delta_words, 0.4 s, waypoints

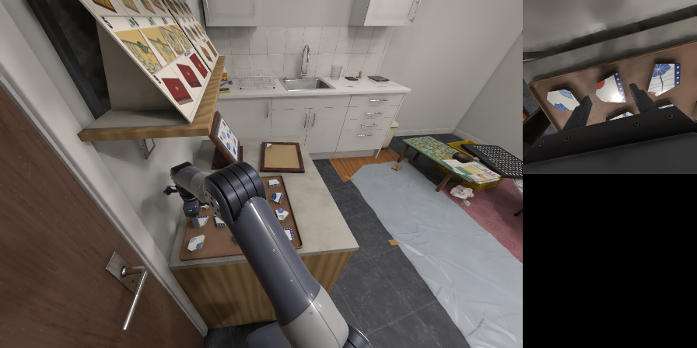R -255 625 490, 0 100 0, -17 0 99, 72. Base. Camera 1491, 0 63 77, 100 0 0

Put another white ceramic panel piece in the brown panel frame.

R left 2 down 9 near 1 tipaway 0
